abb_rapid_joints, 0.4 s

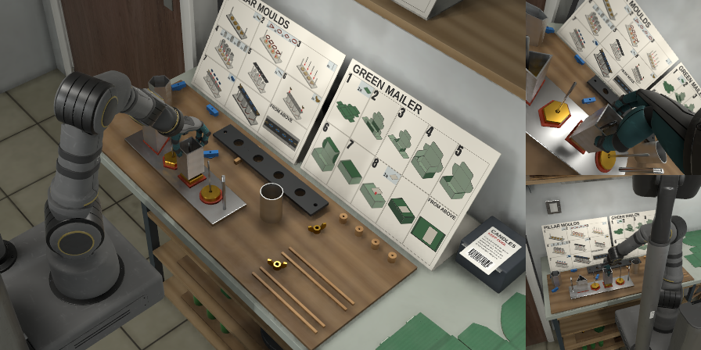R joints 28 10 56 132 -74 25 94, 428 144 122, 0 1 -100, 100 -4 0, 41, tips 14 11 104, 20 65 105, 5 65 105. Torso joints 578. Base. Camera -308 -939 1349, 47 53 -71, 75 -66 1
MoveAbsJ [27.6,9.8,56.4,132.2,-74.4,25.3,93.6], vmax, fine, tool0;
g_MoveTo 41.5;
Set_thumb [13.5,11.2,104.3];
Set_index [20.3,65.1,105.3];
Set_middle [5.2,65.4,105.2];
Set_torso [578.0];
Set_base [0.0,0.0,0.0];

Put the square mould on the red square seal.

MoveAbsJ [25.8,11.8,54.4,133.0,-81.9,25.0,98.9], vmax, fine, tool0;
g_MoveTo 26.9;
Set_thumb [14.6,23.1,102.6];
Set_index [19.8,59.0,104.7];
Set_middle [5.7,59.9,104.1];
